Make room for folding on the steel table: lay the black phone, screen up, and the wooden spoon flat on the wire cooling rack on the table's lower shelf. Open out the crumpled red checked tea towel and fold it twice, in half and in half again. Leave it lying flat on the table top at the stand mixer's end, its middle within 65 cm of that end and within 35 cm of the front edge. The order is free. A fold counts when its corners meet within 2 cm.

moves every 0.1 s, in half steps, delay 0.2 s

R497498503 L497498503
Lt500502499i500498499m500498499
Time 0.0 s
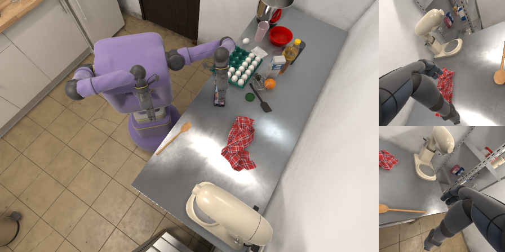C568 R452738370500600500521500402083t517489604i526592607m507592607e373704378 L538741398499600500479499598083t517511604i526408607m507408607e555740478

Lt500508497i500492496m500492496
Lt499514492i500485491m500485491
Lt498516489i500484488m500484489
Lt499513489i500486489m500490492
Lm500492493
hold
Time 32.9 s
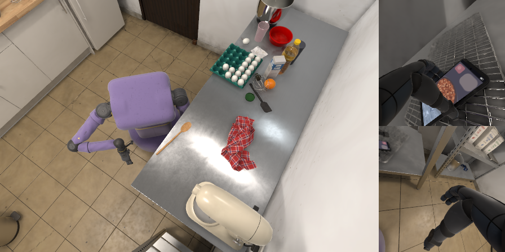C568 R387896348494597524520525405083t517489604i526592607m507592607e309842356 L519962333499600501404499528072t516506606i526418607m507418607e502890411

hold
hold
hold
hold
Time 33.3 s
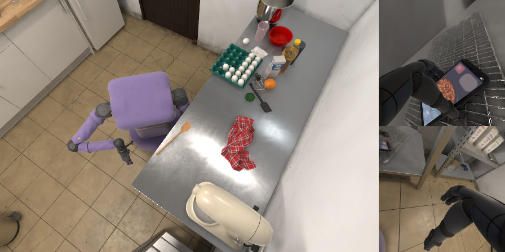C568 R387896348494597524520525405083t517489604i526592607m507592607e309843356 L518962333499600501404499528072t516506606i526419607m507418607e502890411

hold
L500498500t501490502i500507500m500503500
Lt500498500i500501500m500501500
Lt500501499i500498500m500498500
Lt500503499i500496500m500496500
Lt500506498i500489499m500489499
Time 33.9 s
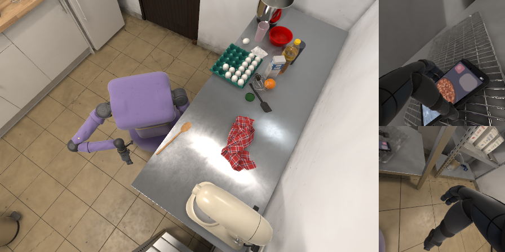C568 R387896348494597524520525405083t517489604i526592607m507592607e309842356 L518962333499600501404499528075t516507605i526417607m507417607e502890411

Lt501510496i500489498m500488498
Lt501505498m500492498
Lt500501499
hold
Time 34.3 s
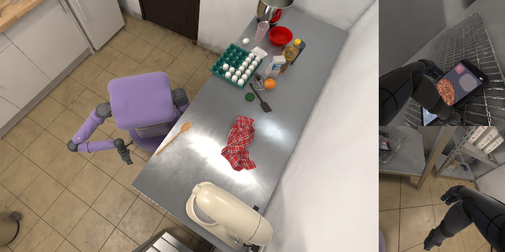C568 R387896348494597524520525405083t517489604i526592607m507592607e309842356 L518962333499600501404499528083t517515602i526406605m507406605e502890411

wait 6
L500496500
hold
hold
L499496502
L499494502
L501480503
L501460503
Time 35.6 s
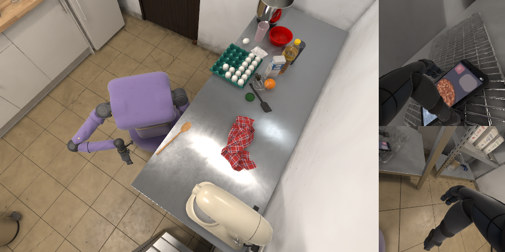C568 R387896348494597524520525405083t517489604i526592607m507592607e309842356 L518962333499600501404499528083t516513602i526405605m507405605e502890411

L500446504
L500438511
L498442534499502502500
L494452563
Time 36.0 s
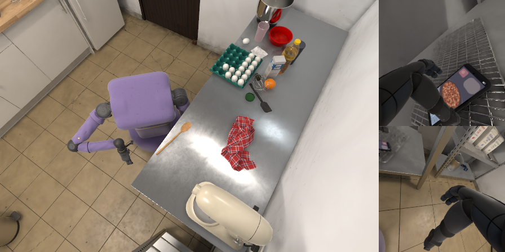C568 R387896348494597524520525405083t517489604i526592607m507592607e309842356 L519953334499600501404499528083t516514602i526405605m507405605e505891415

L495466585500502500500e526506584
L493476598500504500500
L493482604
L495482605500504500500
